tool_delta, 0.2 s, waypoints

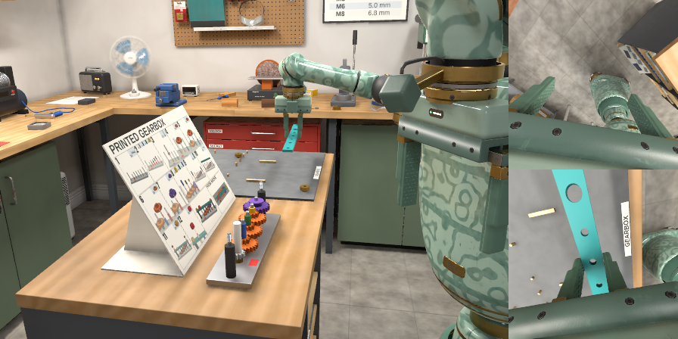R 116 356 1437, -1 100 0, 98 1 -18, 30. L 190 195 431, 0 100 0, -34 0 94, 110. Base. Camera 490, -1 31 95, 100 3 0

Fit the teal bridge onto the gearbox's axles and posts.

R472503497499499482490 L500500500 B500500500
